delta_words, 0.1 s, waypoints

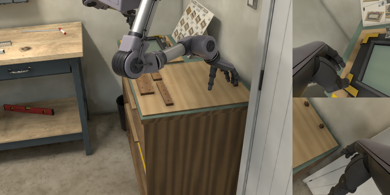R 287 671 1235, 4 100 -9, 84 2 54, 96, tips 15 -12 123, 26 105 124, 5 106 125, -16 106 122, -40 102 103. L -114 730 2165, 0 100 0, -45 0 -89, 28, tips 15 -25 124, 22 -69 126, 5 -69 126, -11 -40 66, -27 -38 60. Base. Camera 843, -2 51 86, 100 4 0

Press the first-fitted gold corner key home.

R right 0 tipaway 0t500500500i500500500m500500500r500500500 L left 16 down 29 near 3 cw 7t500500500i500500500m500500500r500501500l500500500 B500500500
